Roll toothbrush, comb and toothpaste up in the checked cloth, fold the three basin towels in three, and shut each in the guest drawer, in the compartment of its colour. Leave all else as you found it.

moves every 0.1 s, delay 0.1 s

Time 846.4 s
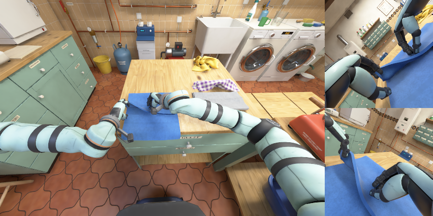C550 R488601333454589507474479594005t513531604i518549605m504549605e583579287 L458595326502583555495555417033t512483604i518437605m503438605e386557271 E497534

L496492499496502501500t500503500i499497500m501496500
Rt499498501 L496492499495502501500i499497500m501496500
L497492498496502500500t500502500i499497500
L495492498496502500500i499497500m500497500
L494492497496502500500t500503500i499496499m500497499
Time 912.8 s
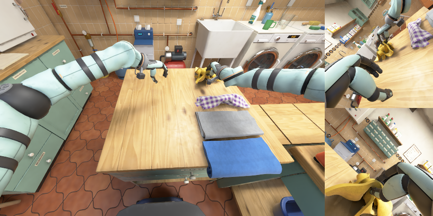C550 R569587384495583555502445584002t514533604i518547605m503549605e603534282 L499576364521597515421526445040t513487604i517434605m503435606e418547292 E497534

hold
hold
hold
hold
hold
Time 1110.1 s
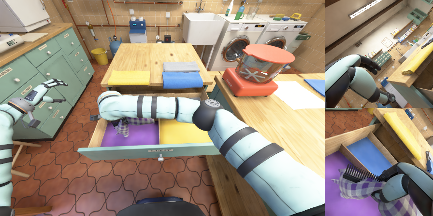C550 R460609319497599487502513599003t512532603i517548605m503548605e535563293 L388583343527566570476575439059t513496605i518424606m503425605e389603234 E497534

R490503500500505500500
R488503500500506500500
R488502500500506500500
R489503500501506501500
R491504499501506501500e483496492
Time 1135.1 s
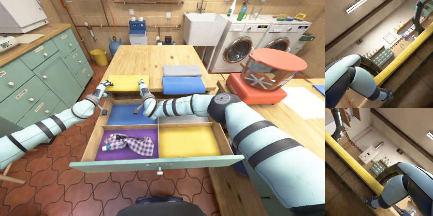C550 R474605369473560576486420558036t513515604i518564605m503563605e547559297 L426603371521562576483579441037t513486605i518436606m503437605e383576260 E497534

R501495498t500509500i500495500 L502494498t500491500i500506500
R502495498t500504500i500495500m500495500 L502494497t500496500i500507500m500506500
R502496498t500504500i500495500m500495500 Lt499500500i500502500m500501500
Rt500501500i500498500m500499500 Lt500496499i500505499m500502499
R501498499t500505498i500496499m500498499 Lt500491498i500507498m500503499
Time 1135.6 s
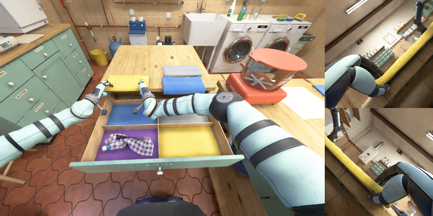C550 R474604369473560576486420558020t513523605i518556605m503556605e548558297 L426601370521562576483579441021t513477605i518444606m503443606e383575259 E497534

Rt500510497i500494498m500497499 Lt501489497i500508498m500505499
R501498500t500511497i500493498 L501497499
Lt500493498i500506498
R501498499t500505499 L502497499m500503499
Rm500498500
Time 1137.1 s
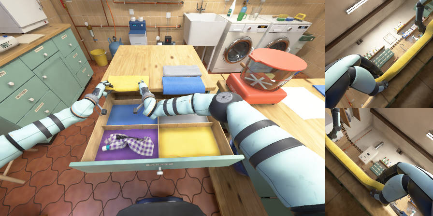C550 R474604369473560575486420559008t513531603i518552605m503551604e548558297 L426601371521562576483578440008t514470603i518450605m503448604e383574260 E497534

R500482502494502498500 L501483503493498502500
R501482501494502498500 L501482503493498502500i499505499
R501483502493502498500 L501482503493498502500
R501482503493502498500 L501482503493498502500
R501476505490503497500e493476499 L502475505489497503500
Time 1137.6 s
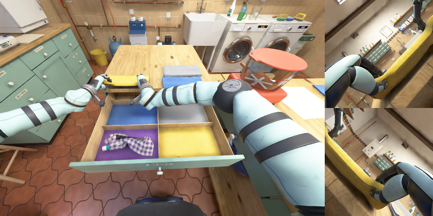C550 R473595371478570568486429569008t513531603i518551604m503551604e547549298 L426593373515572568483570430007t514469603i517450605m503448604e382559264 E497534

R501470507486504496500e489469497 L502469507485496503500i500505498m501502500
R501466506485505496500e487470495 L501466507484495503500t500494498
R501466504485504496500e486474494 L502466507484495503500
R505471500486504497500e493478495 L505469501486495502500m500502499
R510475495488504498500 L509473495488495502500
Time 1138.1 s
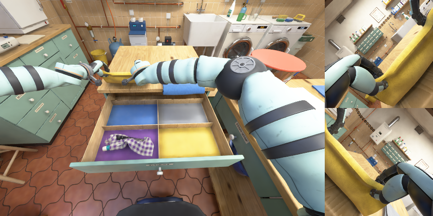C550 R474580374487586549488450586008t513530603i518551604m503551604e543534296 L427578377507587548486549414007t514469603i517451604m504448605e389531272 E497534

R511477493489504498500 L512477493488495502500
R511477494490503498500 L513476493489495502500e527465504
R507485495494502499500 L509484494493497501500e517482503
Le508496504
hold
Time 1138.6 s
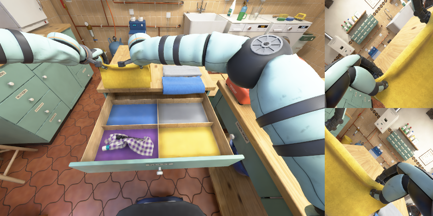C550 R477569370492594534491465593008t513530603i518551604m503551604e544524295 L431568373502594533491533406007t514470603i517451604m504449604e400510272 E497534

R501499499
hold
R502498498500500500500
hold
hold
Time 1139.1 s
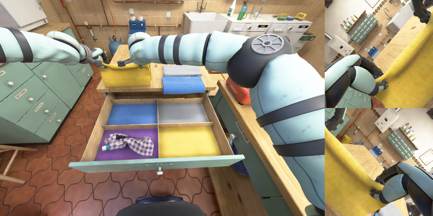C550 R477569370492594534491465593008t513530603i518551604m503551604e544524294 L431568373502594533491533406007t514470603i517451604m504449604e400510272 E497534

hold
hold
hold
L501499498
hold
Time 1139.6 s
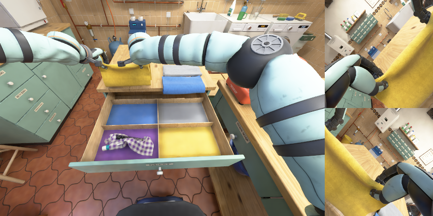C550 R477569370492594534491465593008t513530603i518551604m503551604e544524294 L431568373502594533491533406007t514470603i517451604m504449604e400510272 E497534

hold
hold
hold
hold
hold
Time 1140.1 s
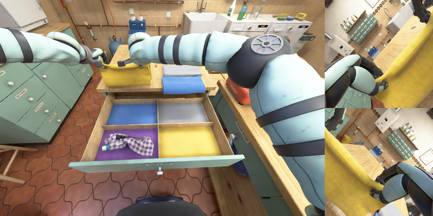C550 R477569370492594534491465593008t513530603i518551604m503551604e544524294 L431568373502595533491533406007t514470603i517451604m504449604e400510272 E497534

hold
hold
hold
hold
hold
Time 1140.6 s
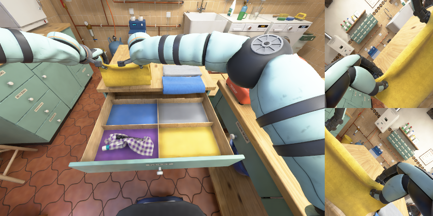C550 R477569370492594534491465593008t513530603i518551604m503551604e544524294 L431568373502594533491533406007t514470603i517451604m504449604e400510272 E497534

hold
hold
hold
hold
R514499491499500500500 L514499491499500501500
R527500483498501500500 L526500484498499501500
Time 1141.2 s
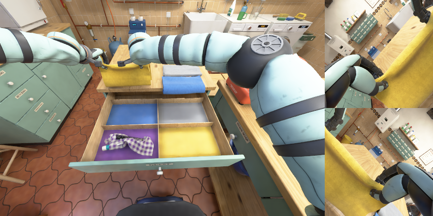C550 R478569370492594534491465593008t513530603i518551604m503551604e544524294 L432568372502595532491532406007t514470603i517451604m504449604e401510272 E497534

R532500481498501500500 L529500481
R532499481498501500500e529487497 L528500480499499500500
R530499481498501499500e527488496 L527501480498499500500
R529500481498501499500 L528501481498499500500
R530502481497501499500 L528501481498499500500
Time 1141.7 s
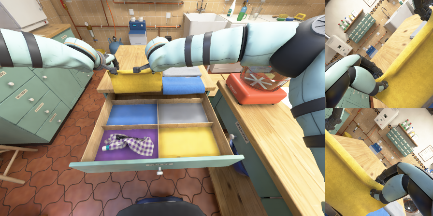C550 R494570360493595532493468594008t513530603i518551604m503551604e561517293 L447569362501595530493530405007t514470603i517451604m504449604e402507272 E497534

R531500481497501499500 L529500481498499500500
R534503480 L531504479498499500500e518494508
R537507479498502500500 L534509478498499500500e522495511
R539510479497502500500 L535511478497499500500
R540511479497501499500 L535512478
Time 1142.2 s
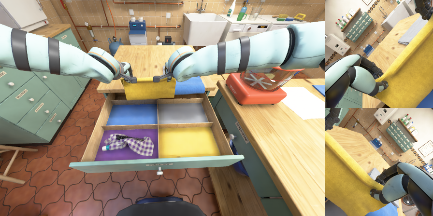C550 R511574349493596529494471596008t513530603i518551604m503551604e579515289 L464574351500596527495527404007t514470603i517451604m504449604e410505276 E497534

R539511480 L535512477498499500500
R537509480498501499500 L535510477498499500500
R537508479497501499500 L535509479498499501500t499493498e532498509
R539508479497501499500e531502480 L535510480498499500500e535499509
R539508479498501499500 L536509479498499500500e534501508
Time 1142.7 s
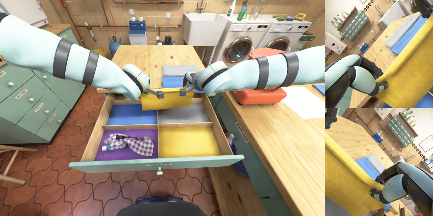C550 R531579337494597525495475597008t513530603i518551604m503551604e598516280 L484579339499597523496523403007t515470603i517451604m504449604e425503280 E497534

R537508480498501499500 L535508478497500500500e534501506
R532515481497501499500 L529515480497500500500
R526519484497501500500 L524518485498500500500m500502500
R524522485497501499500 L522520487498500500500
R523521486497500499500 L521519487497500500500
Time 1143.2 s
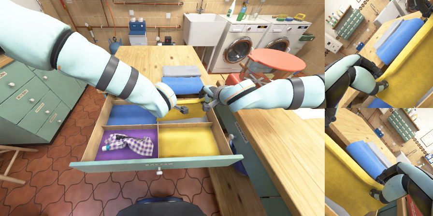C550 R548588328495598521496479598008t514530603i518551604m503551604e612520269 L501588329499598519497519402007t515469603i517451604m504449604e443505284 E497534

R523520486 L522518487497500500500i500505499
R522519487498500499500 L523518486498500500500
R513517491 L514518491
R503515496 L503516497499500499500t499492498m500502499
R498514499499500500500 L497514500i500505498
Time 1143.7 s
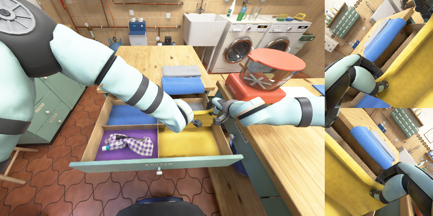C550 R558599322495598518496482598008t513530603i518551604m503551604e618526262 L511599324498599516497516401007t515470603i518451605m504449605e455512287 E497534

R498514500 L497514500499500499500
R500515500499500500500e495505509 L499514498499500500500i500506498m500503499
R501514499 L499514497499500500500
R501508498 L499508498
Lt499492497
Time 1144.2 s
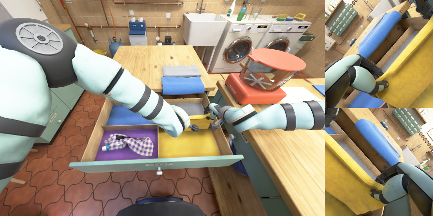C550 R558608322495599516496484599008t514530603i518551604m503551604e617529266 L511607323499599514497514401006t515469604i518451605m504450605e456519289 E497534

R499498499
L498498499
hold
hold
hold
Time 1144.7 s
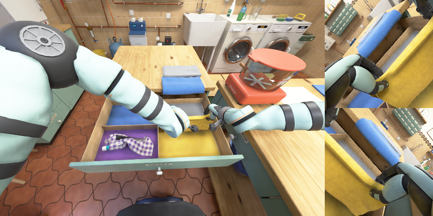C550 R558608322495599516496484599008t514530603i518551604m503551604e617529266 L511608323499599514497514401006t515469604i518451605m504450605e457519289 E497534

hold
hold
hold
hold
hold
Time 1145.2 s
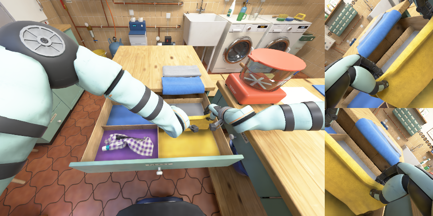C550 R558608322495599516496484599008t514530603i518551604m503551604e617529266 L511608323499599514497514401006t515469604i518451605m504450605e457519289 E497534

hold
hold
hold
hold
hold
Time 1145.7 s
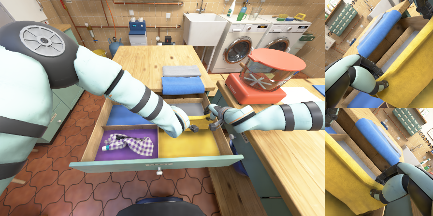C550 R558608322495599516496484599008t514530603i518551604m503551604e617529266 L511608323499599514497514401006t515469604i518451605m504450605e457519289 E497534

hold
hold
hold
hold
hold
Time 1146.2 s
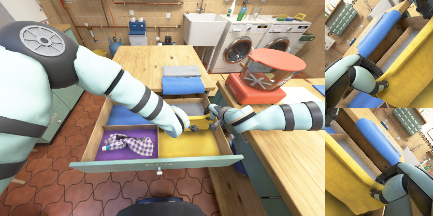C550 R558608322495599516496484599008t514530603i518551604m503551604e617529266 L511608323499599514497514401006t515469604i518451605m504450605e457519289 E497534

hold
hold
hold
hold
hold
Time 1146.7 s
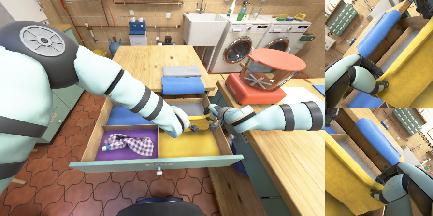C550 R558608322495599516496484599008t514530603i518551604m503551604e617529266 L511608323499599514497514401006t515469604i518451605m504450605e457519289 E497534

hold
R500504501499500499500 L499505501
R500511502 L500512502499500500500e504511503
R500513503499500500500 L500514502
R500512502499500500500 L500513501499500500500
R500509495497501499500 L500511495497500500500
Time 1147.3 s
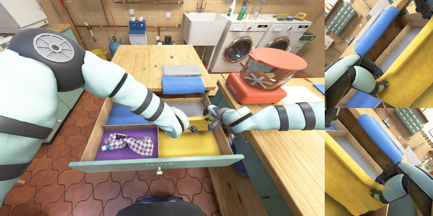C550 R558612322495599515496485599008t514530603i518551604m503551604e616531268 L511612324499599513497513401006t515469604i518451605m504450605e458522289 E497534

R500508487495501499500 L500509488495500500500
R499507484495500499500 L499508485494500500500
R499507485495500500500e497499503 L499508485494500500500
R498509485494500500500 L500509485494500500500
R498511484493500499500 L500510484494500500500
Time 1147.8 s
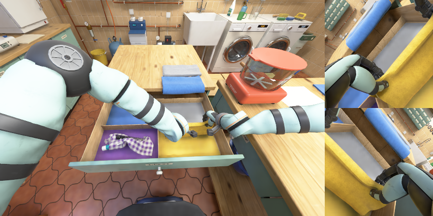C550 R558618317496600507496493600008t513530603i518551604m503551604e616532269 L511618319498600504497504400006t515470604i518451605m504450604e458526290 E497534

R500511483493500499500 L499511483493500500500
R500511483493500499500 L499512484493500500500
R500511484493500499500 L500511485494500500500
R500511485494500499500 L500510486494500500500
R501511486495500499500 L500510486494500500500
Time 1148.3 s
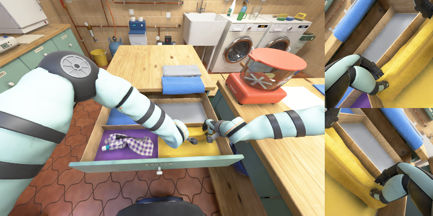C550 R558625308497600494496506600007t513530603i518551604m503551604e615534270 L511626310498600492497492400006t515470604i518452605m504450604e459530291 E497534

R501510487495500499500 L500510486495500500500
R501508489495500500500 L499508489495500500500
R500507491496500500500 L499507492496500500500
R500506492497500499500 L499507493497500500500
R501505492497500499500 L499507493497500500500
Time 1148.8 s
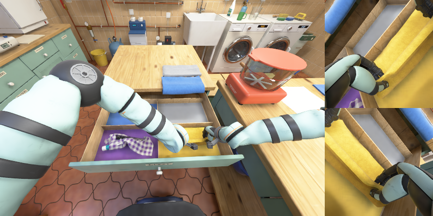C550 R558630302498599484496515599007t513530603i518551604m503551604e615537271 L512631303498598482497482402006t515470604i518452605m504450604e459534292 E497534

R500502494498500500500 L499503495
hold
hold
hold
R500497499 L499498499t499492498i499505499
R500497499499500500500t500506498 L499497498499500500500t498497499i499501500m500499500
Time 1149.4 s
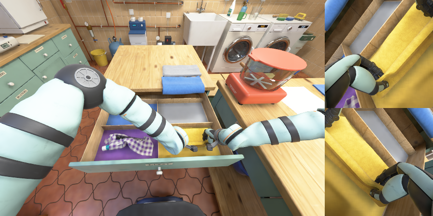C550 R559632299498598482496518598007t513530603i518551604m503551604e614537272 L512634302498598480497479402006t515470604i518452605m504450604e460536292 E497534

R500497499t500503499i500498500m501500500 L499496498t498504501i500495501m500495501e500497499
R500497499t500497501i500502501m500503501 L499496498t498504500m500496501e500497499
R499496499t499488501i500509501m500510501 L499496498t498510500i500490500m500491501e499499500
Rt499493501i500505501m500504501 L499497498499500500500t499505500i500496500m500498501e498500501
R499497499499500500500t500489500i500509500m500508500 L499497499t499507500i500493500m500494500e498499501
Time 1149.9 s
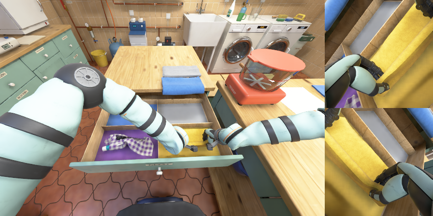C550 R559632300498598481496519598014t513527604i518553605m504554605e614537272 L511633302498598479497478402017t513475604i518446606m504445605e460535292 E497534

R499496499t500497500i500502500m500501500 L500496499t500502500i500499500m500499500
R499491498t500493500i500506500m500506500 L501491498t500506500i500494500m500494500
R499487496499500499500t500498500i500501500m500502500e499490499 L501487497499500500500t500501500i500499500m500499500
R498486495t500493500i500507500m500507500e499489499 L500485496t500506500i500494500m500494500
R498486495t500498500i500502500m500502500e501491497 L499486496t500501500i500499500m500499500
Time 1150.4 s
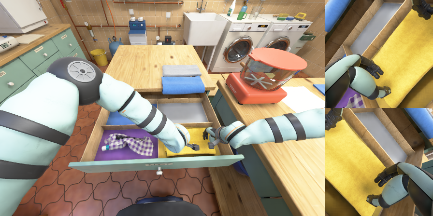C550 R559628299499598479496521598032t512517604i518562605m504562605e615534271 L512629301497597477497477403031t512482605i518439606m504439606e459532291 E497534

R499487496499500500500t500495500i500506500m500505500 L499487496t500507500i500494500m500494500
R500486498t500498500i500502500m500502500 L500485497t500502500i500499500m500499500
R500478501502499500500t500496500i500504500m500504500 L499478500501501500500t500506500i500495500m500495500
R500469503505499500500t500498500i500501500m500502500 L498471502504501499500t501501500i500499500m500499500
R499466504506499501500t500497500i500503500m500503500 L498468503506501499500t501504500i500496500m500496500
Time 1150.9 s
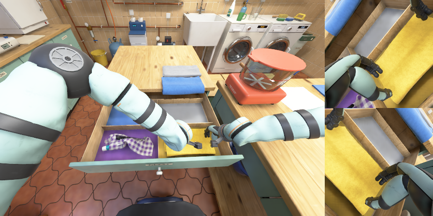C550 R559620298499598479496521598042t512512604i518567605m504567605e616529267 L512621300497597478497477403039t512487605i518435606m504435606e458525290 E497534

R499466504506499501500 L499467504506502500500t500501500i500499500m500498500
R499466505506499500500t500497500i500503500m500503500 L499467504506502500500t500504500i500496500m500496500
R499469505506499500500m500502500 L498469504505501500500
R499481503 L498481502503500500500t500502500
L499493500
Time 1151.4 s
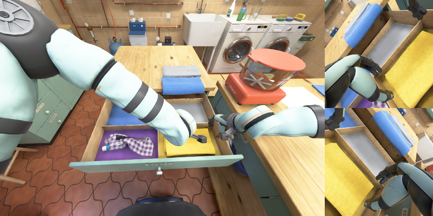C550 R559603301498600491494509599049t512509604i518570605m503570605e621523257 L512604303498599488494488401048t513491605i518430606m504430606e454512287 E497534

hold
hold
hold
hold
L498499499
R498498499 L497499499
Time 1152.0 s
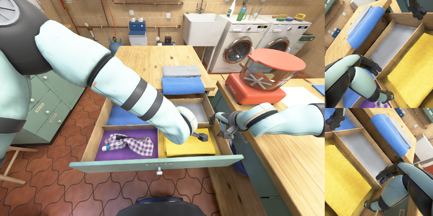C550 R559601302498600492494508599050t512508604i518571605m503571605e621523257 L511603303498599489494489401050t513492605i518429606m504429606e454511286 E497534

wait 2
R499498499 L499498499
hold
R498497505504500501500t500498500i500502500m500502500 L499497504504501500500t500502500i500498500m500498500
R497496515510500501500 L499496514510503499500
R497495521513500501500t500496500i500504500m500504500e496502507 L499495522514504498500t500504500i500497500m500496500
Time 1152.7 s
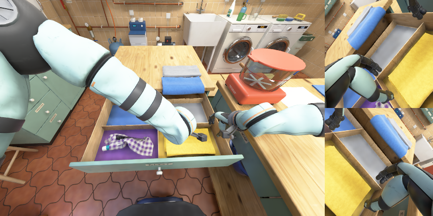C550 R558601303498600494494506600050t512508604i518571605m503571605e621523257 L511602304498600492493492401050t513492605i518429606m504429606e454511286 E497534

R497496524515500502500e495504509 L498494525515503498500
R497496525515501502500t501496500i500504500m500504500 L496494525515503498500t500504500i500496500m500496500
R497495523515501502500 L497495524515504498500t500503500
R497496523516500502500t500496500i500504500m500504500 L497497523515504498500t500504500i500496500m500496500
R498495525516500502500 L497496523515504498500e499510505
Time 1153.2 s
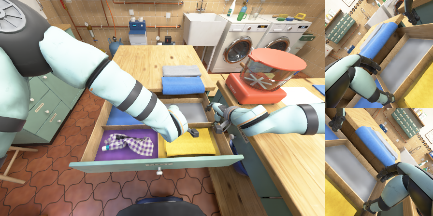C550 R557600317495598520495479598060t513503604i518576605m503576605e619525261 L511600319502598519486519403060t513497605i518424606m503424606e452513287 E497534

R499495525515501502500t500495500i500504500m500504500 L498496524515504498500t500504500i500496500m500496500
R499496525515501502500 L499496524515504498500e490522509
R498500524516500502500t500496500i499503500m500503500 L498500524516503497500t500504500i500496500m500497500e483534513
R497505523517500502500 L496505524516503496500e480543514
R498509523517500502500t500497500i500503500m500503500 L497509524516504496500t500503500i500497500m500497500e481547512
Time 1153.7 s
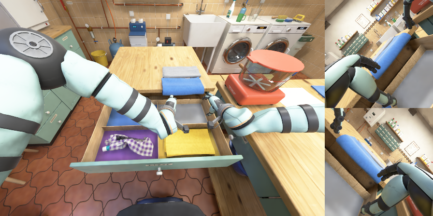C550 R556601333492588548496452588070t513498604i518581606m503581605e617533268 L510599335508589545481546413069t512502605i518419606m503420606e448524292 E497534

R499508523517499502500i500502500 L497509525517503496500e485544507
R499507522517499502500t500497500i500503500m500503500 L497508523517503495500t500503500i500498500m500497500e489542504
R499506522516499502500 L498509522516504495500e492540502
R499507524516499502500t500498500i500502500m500503500 L498509524516504495500t500503499i500498499m500497499e494541500
R498508525517499502500 L497508525517503495500e495542497
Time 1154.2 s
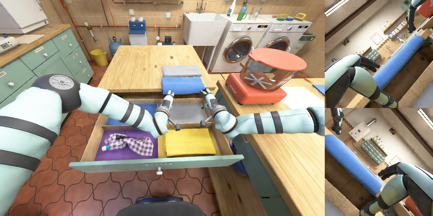C550 R556605347489568572497427569079t512493604i518585605m503584605e613545274 L510603348519570569481571432078t512506604i518415606m503416606e441545295 E497534

R498507525513500501500e489533508 L496507526513503497500e497536496
R498504527e491527505 L496504527m500499500e498525496
R499501528502500500500e489518507 L497501528502500499500e501519496
R499500528e487514508 L497500528e507516497
R499500525 L497500525e510510498
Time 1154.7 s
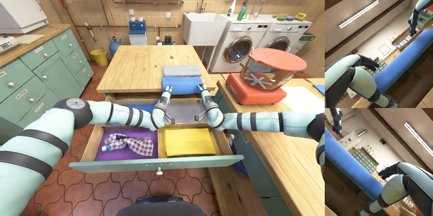C550 R556609363487554583498416554080t512492604i518586605m503586605e608558278 L509606364524556579482583447080t512508604i518414605m503413605e439561293 E497534

R499498521 L497498521e510506499
R499497518 L498498517e508507498
R499497517e490509505 L498497516e509508498
R499498512e493511502 L499497512
R499498504 L499498504500500500500
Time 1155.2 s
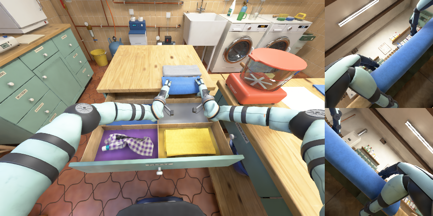C550 R556609376487554583498416554080t512492604i518586605m503586605e602562282 L509607376524556579483583447080t512508604i518414605m503413605e443565292 E497534

hold
hold
hold
R499496500t500502500i500499500 L499495500t500497501i500503501m500503500
R499494500t500506501i500498500m500498500 L500492500t500494501i500505501
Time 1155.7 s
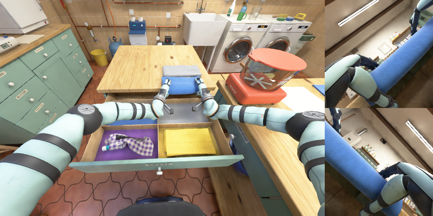C550 R555609377487554583498416554080t512493604i518586605m503586605e602563282 L509607378524556579483583447080t512508604i518414605m503413605e444566292 E497534

R499493496t500503500i500499500 L500491497t500493501i500506501m500505500
R499493493t500505500i500496500m500493500 L499492493t500494500i500505500m500505500
R499493492i500495500m500495500 L498493492t500496500i500504500m500505500
R499493492t500506500i500493500m500493500 L499494492t500496500i500506500m500505500
R500493492i500490500m500495500 L499494492t500495500i500504500m500505500
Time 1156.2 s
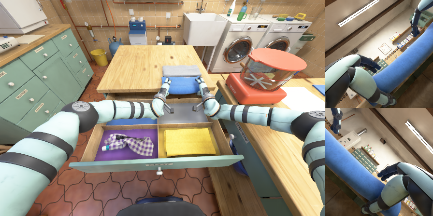C550 R555606375487554583498416554068t513499605i518580606m503580605e604562281 L509603376524556579483583447066t512500605i518421606m503420605e442564293 E497534

R499494492t500507500i500494500m500493500 L500494493t500493500i500506500m500507500
R499496495t500510500i500491500m500490500 L500495495m500510500
R500496498t500506500i500495500m500493500 Lt500494500i500506500m500507500
R500496498t500509500i500491500m500490500 L499497499t500490500i500510500m500506500
R500496497t500505500i500494500 L499496498t500494500i500511500m500506500
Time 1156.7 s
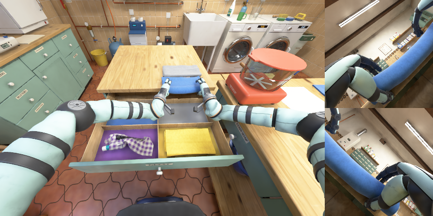C550 R556605373487554583498416554048t513509605i517569606m503570605e606561280 L509602374524556579483583447049t513492605i518429606m503431605e440563293 E497534

R499496497t500510500 Lt500490500i500510500m500510500
R499496497t500510500i500494500m500493500 L499497498t500490500m500507500
Rt500510500i500494500m500495500 L499497498t500490500i500506500m500506500
R499497498t500504500i500494500m500495500 L499497497t500496500i500505500m500505500
Rt500504500i500494500m500495500 Lt500496500m500505500
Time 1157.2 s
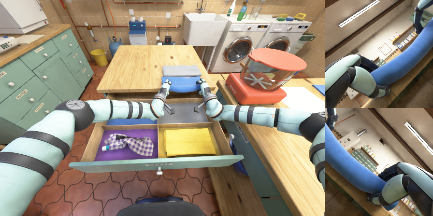C550 R556604372487554583498416554026t513521605i517560606m503560605e607560279 L509601373524556579483583447025t513479605i518442606m504440605e439562293 E497534

R499497499t500503499i500497499m500498499 Lt500498499i500503499m500501500
Rt500508498i500495499m500497499 Lt500493498i500505498m500501499
Rt501512497i500492498m500496499 Lt501488497i499508498m500503499
Lt501488497i499508498
Rt500507498
